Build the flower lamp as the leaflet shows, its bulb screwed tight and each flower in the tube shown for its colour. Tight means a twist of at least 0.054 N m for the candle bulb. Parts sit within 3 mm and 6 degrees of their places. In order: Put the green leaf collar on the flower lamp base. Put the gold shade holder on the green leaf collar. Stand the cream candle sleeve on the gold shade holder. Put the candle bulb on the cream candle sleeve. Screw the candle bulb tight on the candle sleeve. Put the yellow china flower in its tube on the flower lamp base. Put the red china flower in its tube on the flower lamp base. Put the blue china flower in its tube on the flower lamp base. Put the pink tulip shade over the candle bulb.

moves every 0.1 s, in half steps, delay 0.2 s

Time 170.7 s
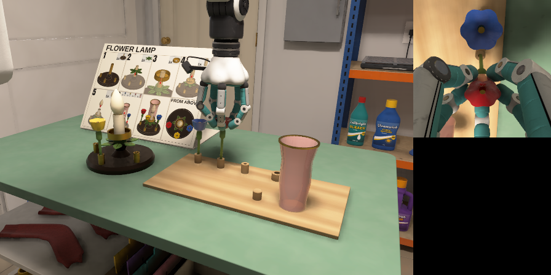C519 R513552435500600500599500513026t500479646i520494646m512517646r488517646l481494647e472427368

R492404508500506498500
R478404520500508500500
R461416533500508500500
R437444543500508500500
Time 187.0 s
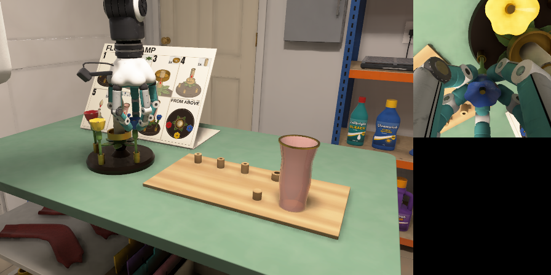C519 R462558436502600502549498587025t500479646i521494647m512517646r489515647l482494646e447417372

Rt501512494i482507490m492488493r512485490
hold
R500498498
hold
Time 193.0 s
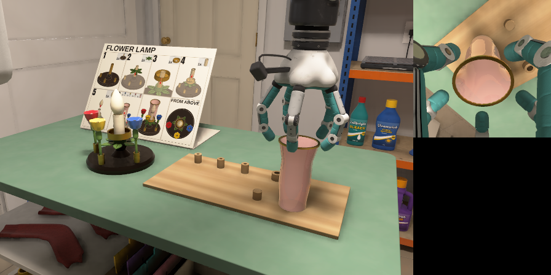C519 R545554391500600500547500588084t500450647i548484647m529540646r471540646l453484647e489418346

hold
hold
R498498498
hold
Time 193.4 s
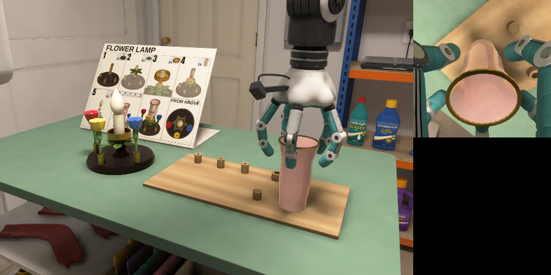C519 R545557391500600501547500588084t500450647i548484647m529540646r471540646l453484647e490420347

Rt500502500i498501500m499499500r501499500l502501500
Rt500505500i495502500m497496500r503496500l505502500
Rt500505500
Rt500506500i495502500m497496500r503496500l505502500
Rt500506500i495502500m497496500r503496500l505502500
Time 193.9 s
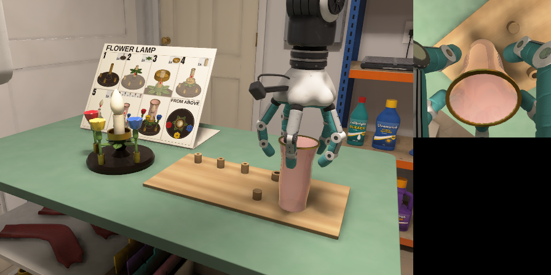C519 R544557391500600501547500588077t500454647i544486647m528538646r472538647l456486647e490420347

Rt500506500i495502500m497496500r503496500l505502500
Rt500506500i495501500m497496500r503496500l505502500
Rt500506500i495501500m497496500r503496500l505501500
Rt500506500i495501500m497496500r503496500l505501500
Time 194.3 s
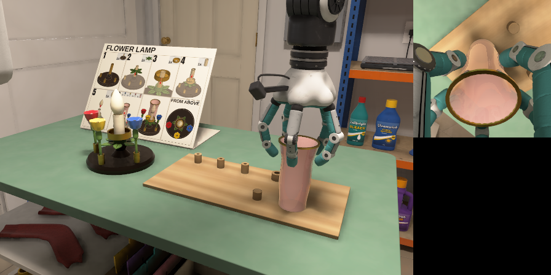C519 R544557391500600501547500588065t500461647i539488647m524533646r476533646l462488647e490420347

Rt500506500i495502500m497496500r503496500l505501500
Rt500501500i498501500m500501500r500501500l505502500
Rt500503499i498501499m499498499r501498499l502501499
Rt500508496i490503496m494491496r506491496l509503496
Rt500514494i482505493m488484493r512484493l517505493
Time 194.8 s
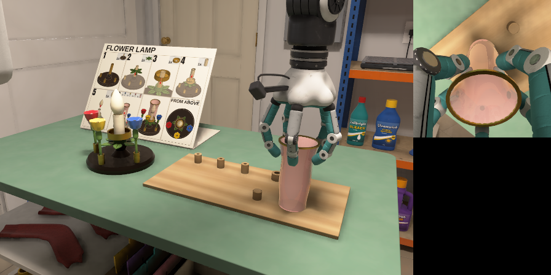C519 R544557391500600501547500588060t500465647i536489647m523532647r477532647l466489647e490420347

Rt500517493i477507491m486480491r514480491l521506491
R498494498r514482491
R498476498
R496456498m487482492r514483492
R488430506i479506491l520507491
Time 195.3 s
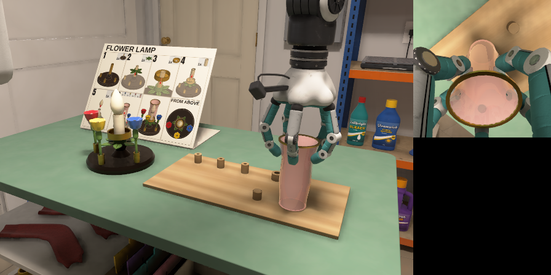C519 R544554391500600501547499588056t500466646i534489646m522530646r478530646l468489646e489419347

R478412514
R460408525
R443420533
R429438539
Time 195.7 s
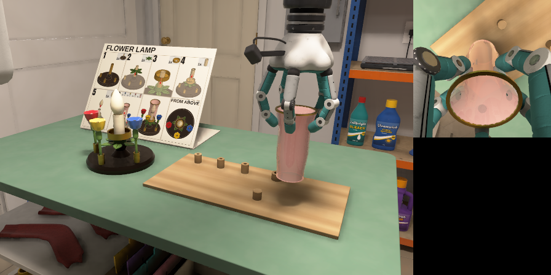C519 R540539394500600501547499588056t500466646i534489646m522530646r478530646l468490646e481409344

R421452541
R415460545
R413464550
R413468552
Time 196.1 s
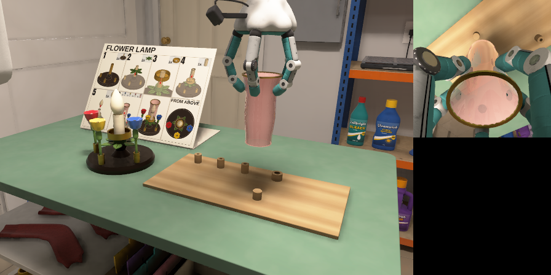C519 R520527405500600500547499588056t500466646i534489646m522530646r478530646l468490646e470401344

R413468550
R411468546
R411468546
R415468549
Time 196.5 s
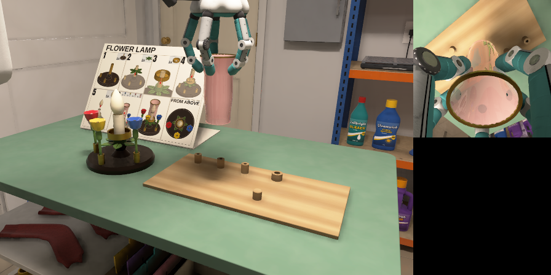C519 R501520416500600500547499588056t500466646i534489646m522530646r478530646l468490646e460397345

R417470551500500502500
R415470551m486482491r514483492l520506492
R411470550
R411470548
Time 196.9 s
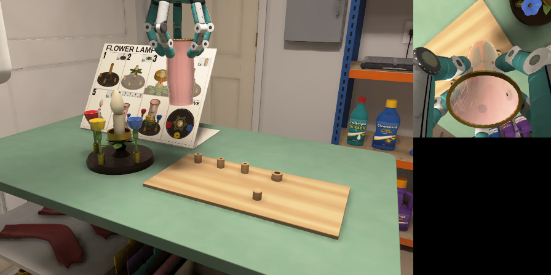C519 R485515426500600500547500588056t500467646i534489646m522530646r478530646l468490646e451396348

R415472545
R417470549
R415470551
R419478549
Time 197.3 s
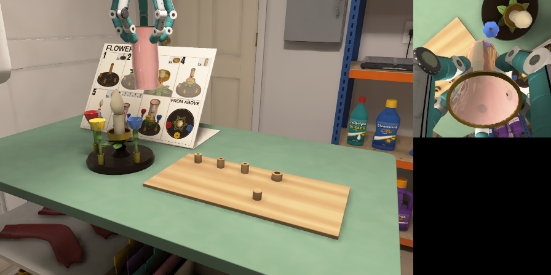C519 R465509437500600500547500588056t500467646i534489646m522530646r478530646l468490646e444396351

R429492541
R452512525
R478526508m485482491r515484492
R496520500
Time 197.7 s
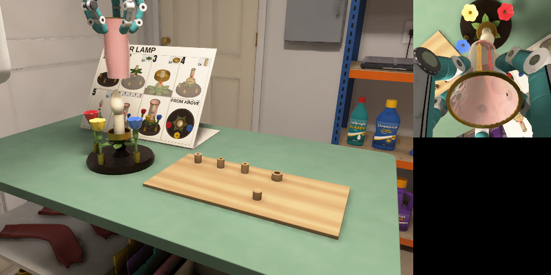C519 R449508447500600500547500588056t500467646i534489646m522530646r478530646l468490646e438399356

hold
hold
hold
hold
hold
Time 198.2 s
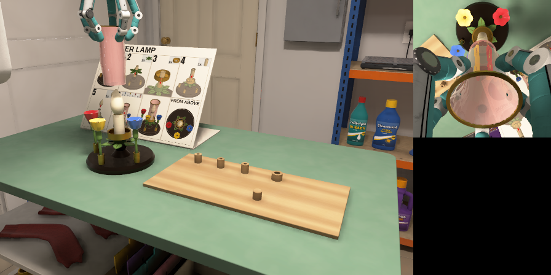C519 R449510447500600500547500588056t500467646i534489646m522530646r478530646l468490646e438400357

R504496496
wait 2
R502498496
hold
R502500498
R502510498
R500524498
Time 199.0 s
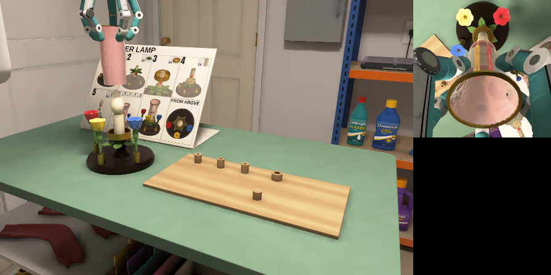C519 R449510447500600500547500588056t500467646i534489646m522530646r478530646l468490646e438400357

R502540498
R502554500
R504564500
R502566500
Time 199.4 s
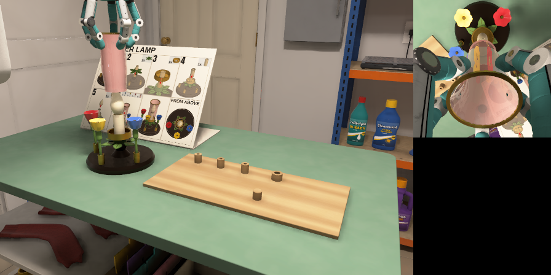C519 R450519447500600500547500588056t500467646i534489646m522530646r478530646l468490646e439403361

R502562498
R500556496
R500542496
R500528498
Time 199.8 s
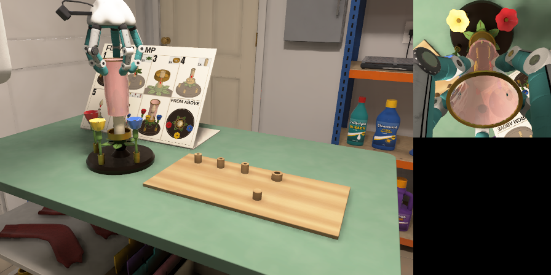C519 R450533448500600500547500588056t500467646i534489646m522530646r478530646l468490646e440409366

R500514498t500515494i478506491m484483491r516484492l519506492
hold
hold
hold
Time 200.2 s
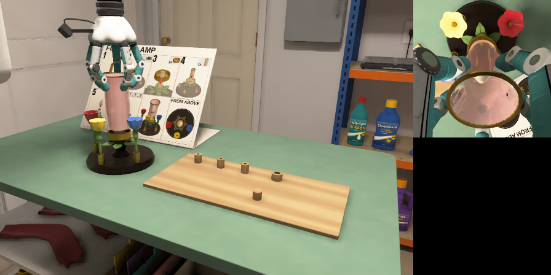C519 R450538448500600500547500588056t500467646i534489646m522530646r478530646l468490646e440411368

hold
R502500494
R502502492
R502504492
R500506494
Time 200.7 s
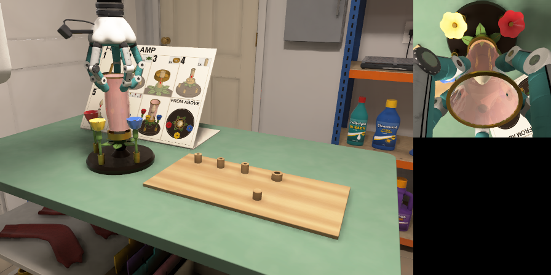C519 R450538447500600500547500588056t500467646i534489646m522530646r478530646l468490646e440411368

R500506496
R502506496
R502506496
R502508496
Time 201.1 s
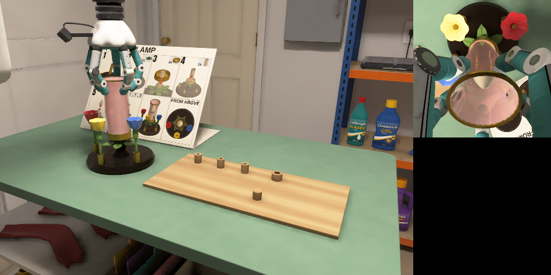C519 R450540447500600500547500588056t500467646i534489646m522530646r478530646l468490646e440412369

R502506498
R502506498
R500506498
R500506496
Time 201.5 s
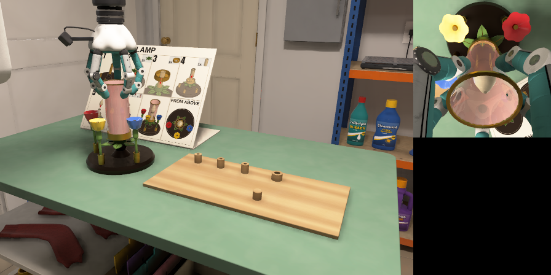C519 R450542447500600500547500588056t500467646i534489646m522530646r478530646l468490646e440413369

R500506496
R502498498
hold
hold
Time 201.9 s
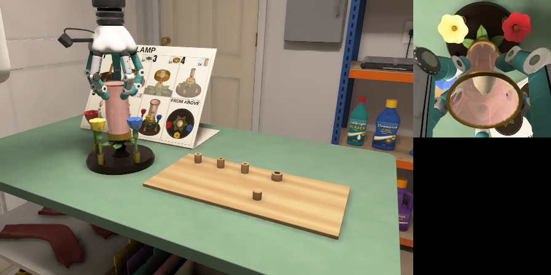C519 R450542447500600500547500588056t500467646i534489646m522530646r478530646l468490646e440413370

R500498496
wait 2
Rt500513496i481506493m486485493r514486493l517505494
R500496496t500505499i492502498m494494498r506494498l507502498
Rt500499500i500500501m500500501r500500501l500500501
Ri501500500m500501500r500501500l499500500
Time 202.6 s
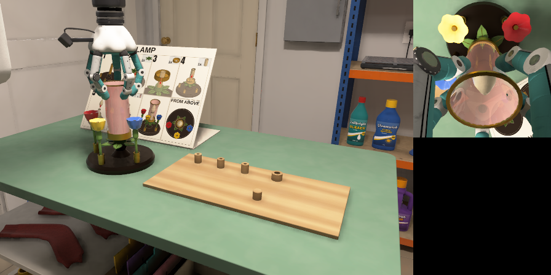C519 R449542447500600500547500588057t500466647i535489647m523531646r478531646l467490647e440413369

Rt500499499
Ri500500499m500500499r500501499l500500499
R502498498t500498499i501499499m501501499r499501499l498499499
Rt500493500i505498500m503505500r497505500l493498500
Rt500489500i510496500m506509500r494508500l489496500
Rt500488500i511496500m507510500r493509500l488496500
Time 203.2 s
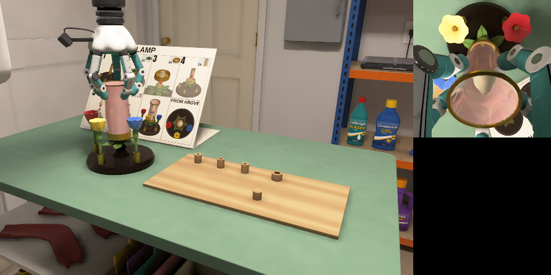C519 R450542447500600500547500588064t500462646i538488646m524533646r476533646l464489646e440413369

Rt500492500i507497500m504506500r495506500l492497500
Rm502502500r498502500
R502496498t500498500i501500500l498499500
R502484498t500495500i504499500m502503500r498503500l495498500
